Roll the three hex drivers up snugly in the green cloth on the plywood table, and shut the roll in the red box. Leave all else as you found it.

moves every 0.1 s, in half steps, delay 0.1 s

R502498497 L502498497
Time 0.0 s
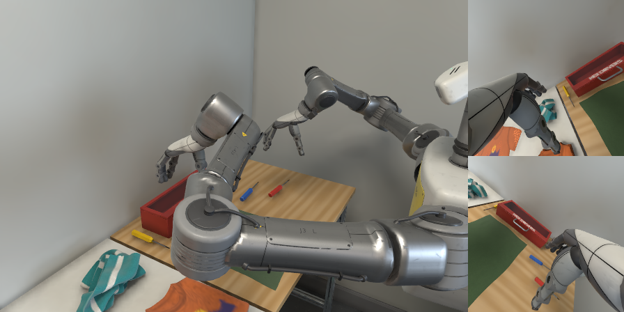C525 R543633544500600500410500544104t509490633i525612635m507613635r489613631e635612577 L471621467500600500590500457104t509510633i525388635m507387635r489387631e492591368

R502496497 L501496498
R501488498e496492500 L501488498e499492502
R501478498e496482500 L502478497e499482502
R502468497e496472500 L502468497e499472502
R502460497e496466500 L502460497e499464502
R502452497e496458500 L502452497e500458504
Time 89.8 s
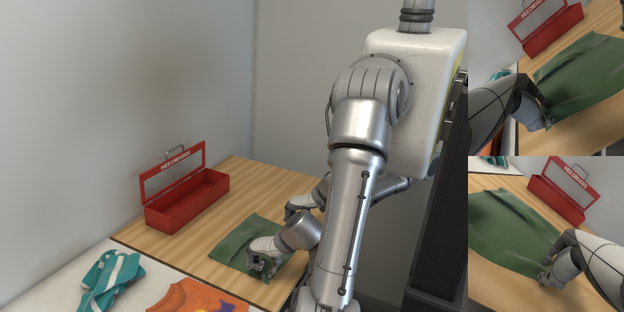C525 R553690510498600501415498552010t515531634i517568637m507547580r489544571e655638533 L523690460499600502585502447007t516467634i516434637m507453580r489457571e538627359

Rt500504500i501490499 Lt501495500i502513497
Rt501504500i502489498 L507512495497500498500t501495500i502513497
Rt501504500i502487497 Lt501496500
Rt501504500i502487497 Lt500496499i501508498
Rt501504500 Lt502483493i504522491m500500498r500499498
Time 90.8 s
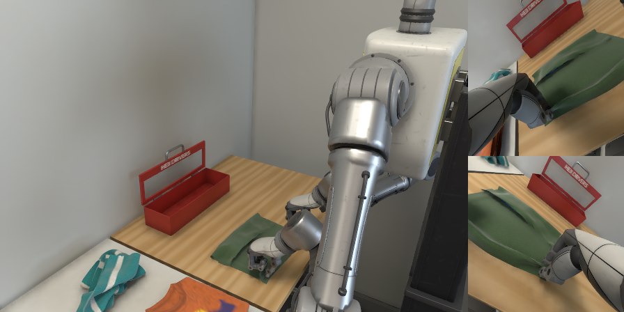C525 R553691510499600501415499552000t517540634i518556636m507547579r489544570e655638533 L524690459499600501585501447000t517458634i518444636m507453576r489457568e538627359

Rt504533484m500500497r500500497 Lt504467484m500500497r500499497
R500502500t504533484m500500497r500500497e496500507 L500504500t504467484m500500497r500499497
R496492502t504533484m500500497r500500497 L496494502t504467483m500500497r500499497
R489480507t504533484m500500497r500501497 L489480507t504467483m500500497
R479470513t504534484m500500497r500501497 L479470513t504467483m500499498r500499498e476498509
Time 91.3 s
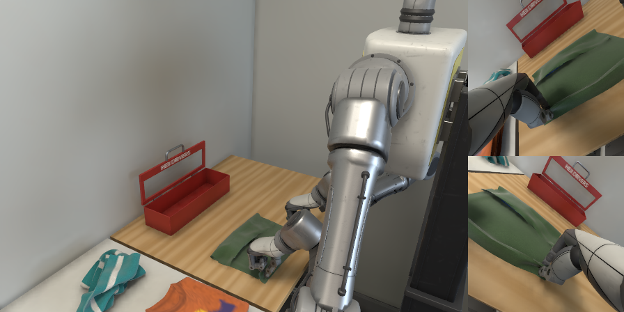C525 R553690510500600501415499552000t517541634i518555636m507547574r489544565e654638534 L523690460499600501585501447000t517458634i518444636m507453571r489455563e538627359

R475472516t504534484m500500497r500501497 L475472516t504467484m500499498e472498514
R475482516t504534484m500500497 L475480516t504467484m500499499r500498499
R482492511t504533484m500501498r500501498 L481488512t504467484m500499499
R493496505t504533484m500501498 Lt504467484
Rt504533484m500501499r500502499 L500498500t504467484
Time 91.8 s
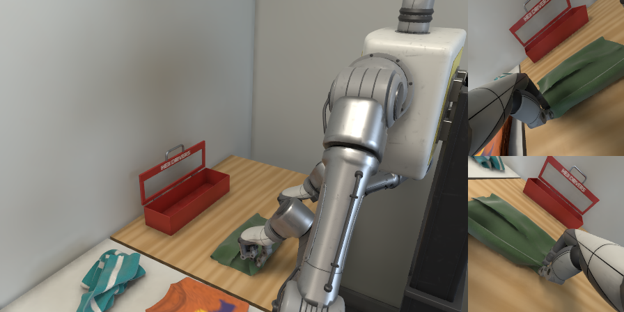C525 R546685514500600501415499552000t517541634i518555636m507547569r489545561e649639536 L517684463500600501585501447000t517458634i518444636m507452568r489453560e532627362

Rt504534484 Lt504467484
Rt504534484 Lt504467484
Rt504533484 Lt504467484
Rt504533484 Lt504467484
Rt504533484 Lt504467484
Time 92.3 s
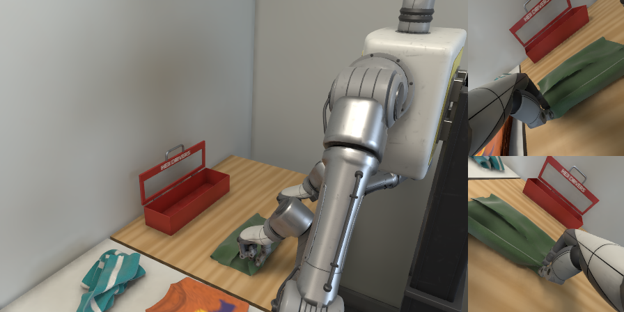C525 R546684514500600501415499552000t517541634i518555636m507548568r489547560e649639536 L517684463499600501585501447000t517458634i518444636m507451568r489453560e532627362

Rt504533484 Lt504467484
Rt504533484 Lt504467484
Rt504533484 Lt504467484
Rt504533484 Lt504467484
Rt504533484 Lt504467484
Rt504533484 Lt504467484
Rt504533484 Lt504467484
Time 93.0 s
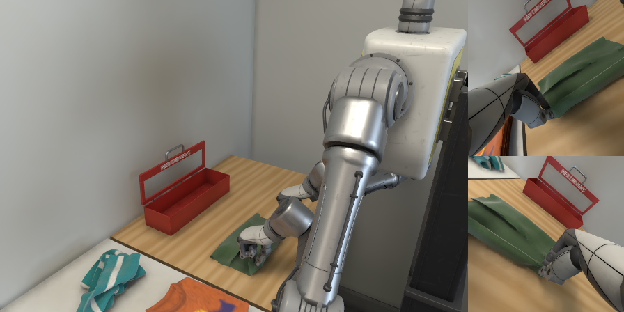C525 R546685514500600501415499552000t517541634i518555636m507548568r489547560e649639536 L517684463499600501585501447000t517458634i518444636m507451568r489453560e532627362

Rt504533484 Lt504467484
Rt504533484 Lt504467484
Rt504533484 Lt504467483
Rt504533484 Lt504467483
Rt504533484 Lt504467483
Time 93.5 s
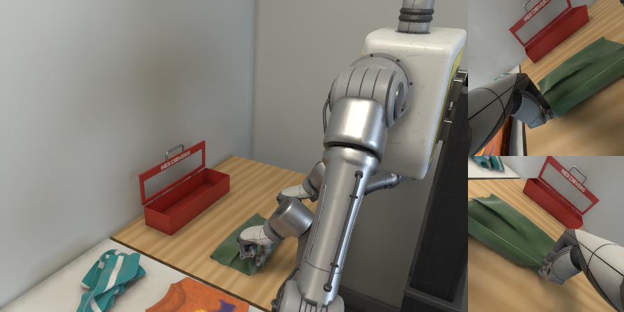C525 R546685514500600501415499552000t517541634i518555636m507548568r489547560e649639536 L517684463499600501585501447000t517458634i518444636m507451568r489453560e532627362

Rt504533484 Lt504467483
Rt504533484 Lt504467484
Rt504533484 Lt504467484
Rt504533484 Lt504467484
Rt504533484 Lt504467484
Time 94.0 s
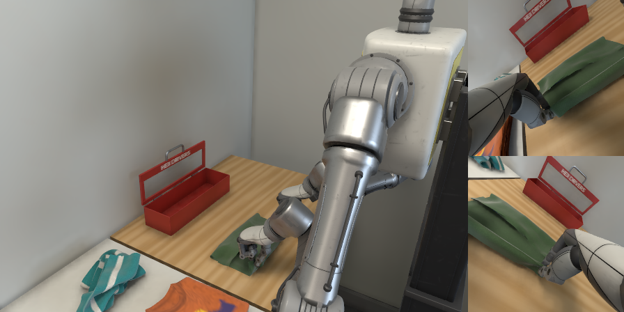C525 R546685514500600501415499552000t517541634i518555636m507548568r489547560e649639536 L517684463499600501585501447000t517458634i518444636m507451568r489453560e532627362

Rt504533484 Lt504467484
Rt504533484 Lt504467484
Rt504533484 Lt504467484
Rt504533484 Lt504467484
Rt504533484 Lt504467484
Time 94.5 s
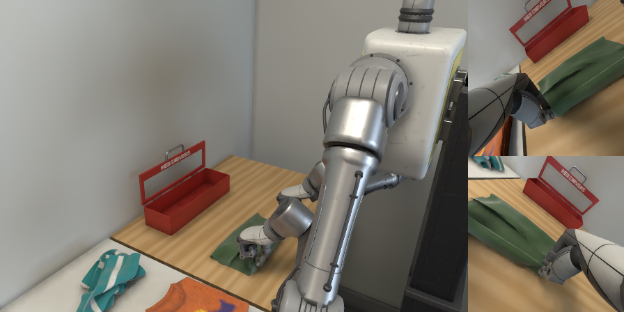C525 R546685514500600501415499552000t517541634i518555636m507548568r489547560e649639536 L517684463499600501585501447000t517458634i518444636m507451568r489453560e532627362

Rt504533484 Lt504467484
Rt504533484 Lt504467484
Rt504533484 Lt504467484
R500494500t504533484 L500496500t504467484
R492480507t504533484 L492478507t504467484
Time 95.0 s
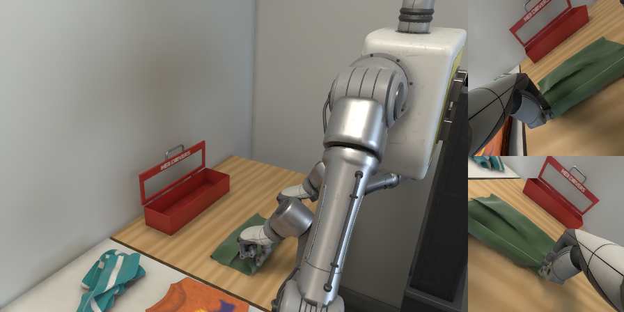C525 R546685514500600501415499552000t517541634i518555636m507548568r489547560e649639536 L517684463500600501585501447000t517459634i518445636m507451568r489453560e532627362

R480462514t504533484 L479460516t504467484
R466450524498500499500t504533484e459506520 L464448523499500497500t504467484e459500523
R452448532t504533484e442506525 L451444530t504467484e447498532
R443458536t504533484e436504524 L439456539t504467484e445498540
R436470540t504533484e433502524 L432472542t504467484e446498543
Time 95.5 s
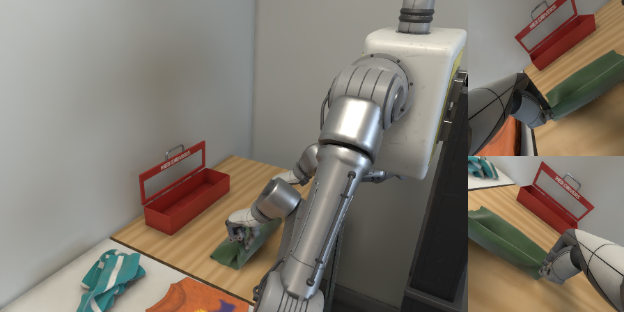C525 R539675519500600500415500552000t517541634i518555636m507548568r489547560e641640540 L509674468501600501585500447000t517458634i518444636m507451568r489453560e524627366

R435490541t504533484e438500524 L430492546t504467484e449498545
R435510541t504533484e444496521 L430510546t504467484e456498544
R442530538t504533484e455496518 L437530542t504467484e468500540
R450544531t504533484e465496513 L446546534t504467484e481502533
R465550521t504533484e476498505 L462552522t504466484e493506524
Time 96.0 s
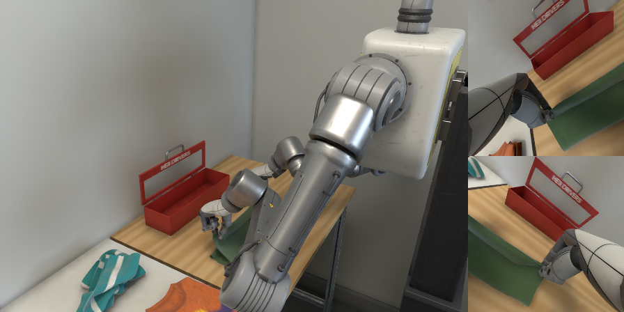C525 R519676531501600500415501552000t517541634i518555636m507548568r489547560e625640546 L488676481501600500585499447000t517459634i518445636m507451568r489453560e512626378

R478550515t504533484e488500500 L478554515t504466484e504508518
R487546511t504533484e492500498 L488550509t504466483e506510515
R490540510t504533484e492500498 L489542507t504466483e505508512
R484526512t504533484e486500501 L484526512t504466483e498504515
R475512516t504533484e476498505 L478510515t504466483e489500519
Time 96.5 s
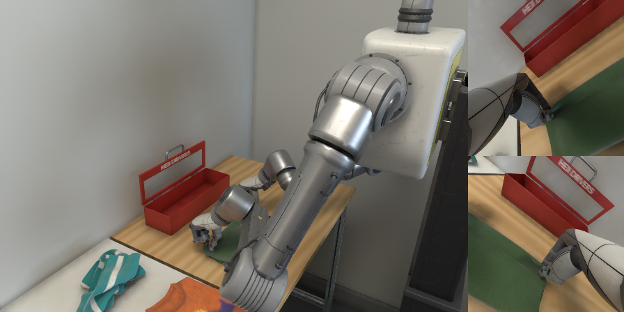C525 R514688534501600500415500552000t517541634i518555636m507548568r489547560e620640546 L482688485501600500585499447000t517459634i518445635m507451568r489453560e512628383

R472504516t504533484e473496508 L472502516t504466483e484498521
R474500517t504533484 L472502516t504466483e484498521
R475500516t504533484 L474500517t504466483e484496521
R479500513t504533484 L478498515t504466483
R489500507t504533484 L488498509t504466483
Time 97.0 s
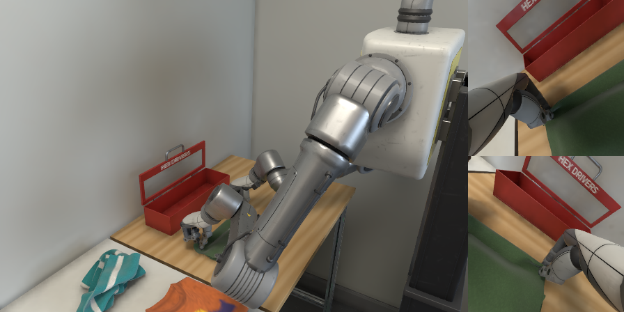C525 R505690539500600500415500552000t517541634i518555636m507548568r489547560e614639548 L474690490501600500585499447000t517459634i518445635m507451568r489453560e508628389

R498498503t504533484 Lt504466483
Rt504533484 Lt504466483
Rt504533484 Lt504466483
Rt504533484 Lt504466483
Rt504533484 Lt504466483
Rt504533484 Lt504466483
Rt504533484 Lt504466483
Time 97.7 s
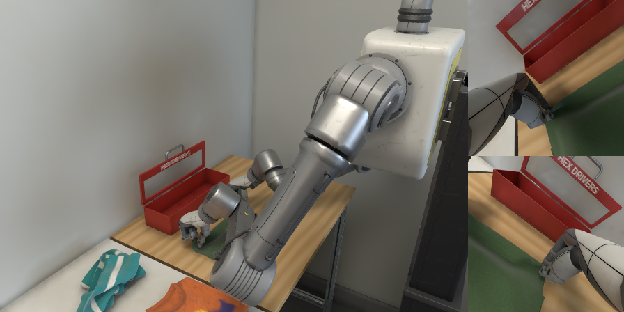C525 R504690540500600500415500552000t517541634i518555636m507548568r489547560e612638548 L473690491501600500585500447000t517459634i518445636m507451568r489453560e507628390

Rt504533484 Lt504466483
Rt504533484 Lt504466483
Rt504533484 Lt504466483
Rt504533484 Lt504466483
Rt504533484 Lt504466483
Rt504533484 Lt504466483
Rt504533484 Lt504466483
Rt504533484 Lt504466483
Rt504531485i507466481r500499501 Lt504468485i507533482m500500501
Rt501518492i503482491m500499504r500498504 Lt502482492i504518491m500501504r500502504
Rt499498499i500505499m500500507r500497508 Lt499502499i499493500m500500507r500501505
Rt498488501i497520501m499499511r500500507 Lt498512500i498480501m500501510r500503508
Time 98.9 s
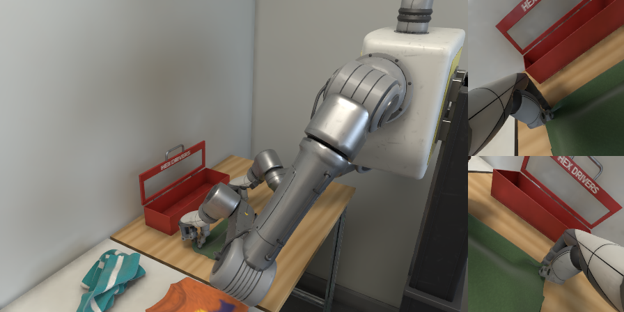C525 R504690540500600500415500552000t517541633i521556636m507548570r489545563e612638548 L473690491501600500585500447000t517459634i518444635m507452570r489454563e507628390

Rt498485501i495518499r500499506 Lt497514501i498481500m500501508r500501506
Rt498489501i497512500r500499504 Lt498511501i499488500r500501505
Rt499496500i499502499 Lt500503500
Rt500500501 Li500501500
Rt500501500i500499500
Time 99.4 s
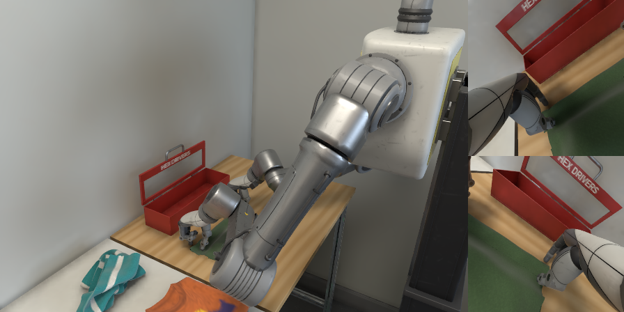C525 R504690540500600500415500552016t515528634i516573635m506547580r489543571e612638548 L473690491501600500585500447016t515472634i516426635m507453580r489456571e507628390

hold
R503492499 L502490501
R503472499 L503472499
R506458497 L507458495
R520456489 L524454486
R539462476 L543460476
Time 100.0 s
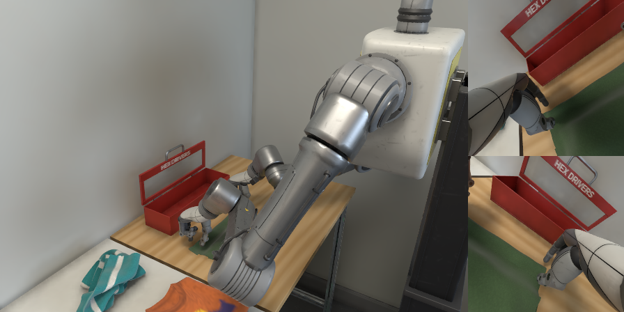C525 R504686540500600500415500552015t515529634i516573635m506547580r489543571e613638549 L473686490500600500585500447015t515471634i516427635m507453580r489456571e506627389

R559474465e541506493 L564474465e520502465
R564486460e547506490 L570484462e527504465
R553492471 L554492469e525504473
R534496480 L534496480e516502484
R515498490 L517500491e506500494
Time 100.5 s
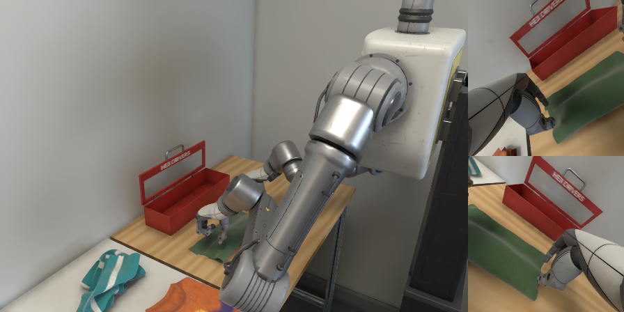C525 R518679532499600500415499553015t515529634i516573635m506547580r489543571e623640546 L488678482500600501585500447015t515471634i516427635m507453580r489456571e512627380

R504500498
hold
hold
R503504499t500497500i500503500 L503504499t500503500i500497500
R504512498t499493500i500507500 L503512499t499507500i500493500
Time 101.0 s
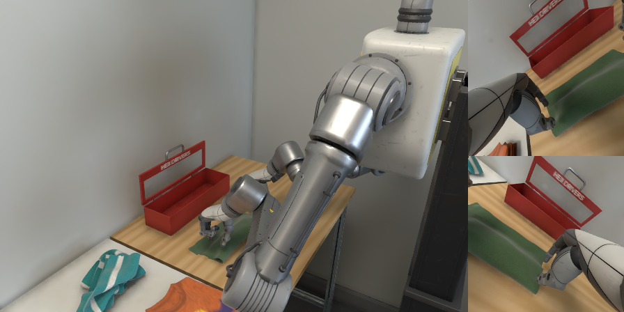C525 R520679531500600500415500552015t515529634i516573635m506547580r489543571e625640546 L490679481501600500585500447015t515471634i516427635m507453580r489456571e513627379

R504516498t499490500i500510500 L503514499t499510500i500490500
R503514499t498489500i499511500 L501514498t498511500i500490500
R503514499t498489500i499511500 L501514498t498511500i500490500
R503514499t498489500i500510500 L501514498t498511500i500490500
R503514499t498491500i500509500 L503514499t499509500i500490500
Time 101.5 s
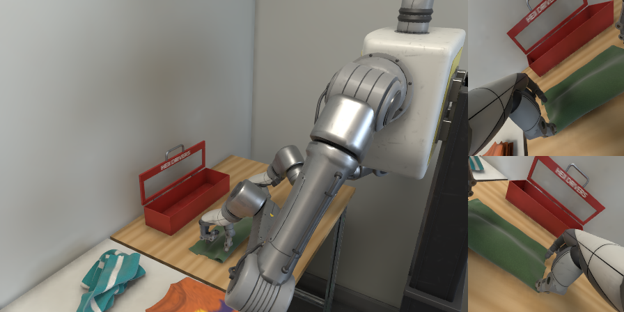C525 R520683530500600500415500552035t513515634i516587635m506547580r489543571e626640545 L490683481501600500585500447035t513485634i516414636m507453580r489456571e514628379

R504514498 L504514498i500494500
R505514498i500503500 L502514497
R504514500 L501514498
R503514499 L502514501
R501516498 L502516501
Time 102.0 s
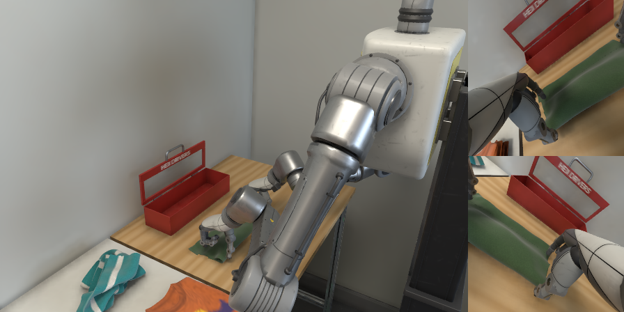C525 R521687530500600500415500552049t511506634i516596635m506547580r489543571e627640544 L490687480501600500585500447049t511494634i516404636m507453580r489456571e516629379

R502518501 L503516499
R502516501 L501516498
R503508499
L503504499
hold
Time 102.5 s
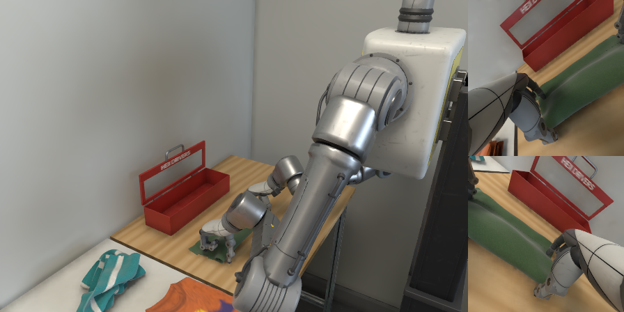C525 R521691530500600500415500552049t511507634i516596635m506547580r489543571e627641543 L490691480500600501585500447049t511494634i516405636m507453580r489456571e517630379

Rt500499499 Li500499500
Ri500498500 Lt500499500i500501500
Rt500503500i500494500 Lt501496500i500504500
R501502498t501506500 L502504501i500505500
Lt501495500
Ri501494500 Lt501495500i501505500
Rt501505500 Li501505500
Ri501494500 Lt501495500i501506500
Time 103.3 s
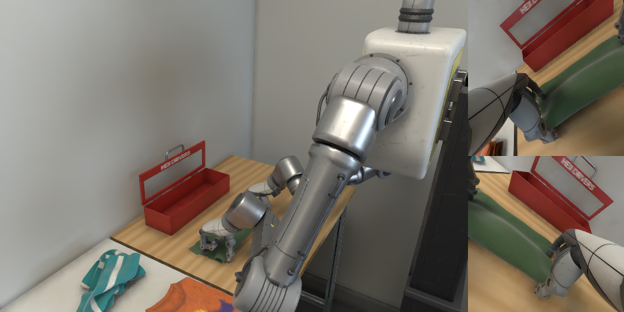C525 R520691530500600500415500552044t512510634i515593635m506547580r489543571e627641543 L490691481500600501585500447046t512492634i515406635m507453580r489456571e517630379

Ri500494500
Rt500504500 Li500506500
Ri500495500 L503504499t500496500
Ri500495500 Li500506500
R502502501i500495500 Li501506500
Ri500495500
Lt501497500i501505500
R503502499t501502500i501495500 Li500505500
L504504500t500501500
Rt501503500i501495500 Li500505500
